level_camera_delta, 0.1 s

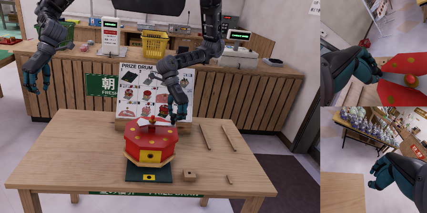R -414 374 754, 0 100 0, -44 0 -90, 22, tips 15 29 124, 24 66 126, 7 65 125, -10 41 66. L 113 477 821, -1 100 0, -64 0 77, 28, tips 15 -26 124, 24 -68 125, 6 -69 126, -10 -40 66. Base. Camera 1516, 5 47 88, 99 -10 0

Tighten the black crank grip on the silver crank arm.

R501500500500500500500t500500500i500500500m500500500r500499500 L498500500501474499494t500501500i500505500m500506500r500500500 B500500500
